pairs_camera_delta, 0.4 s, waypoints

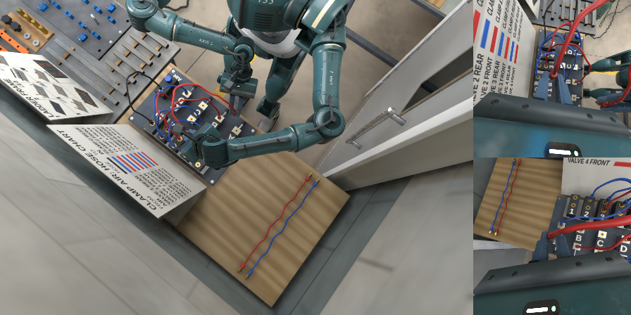R -6 -152 1013, -13 75 65, -98 -21 5, 14. L -143 -66 924, -44 -26 86, 69 -71 14, 14. Base. Camera 1208, 0 -19 -98

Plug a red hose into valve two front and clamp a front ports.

R: position x=+5 y=+28 z=+104 rotation rx=+0.0 ry=+0.2 rz=+1.0 grip=-14 | L: position x=-19 y=+18 z=+146 rotation rx=-0.1 ry=+1.8 rz=+8.7 grip=-14 | base forward=+0 left=+0 turn_left=+0.0
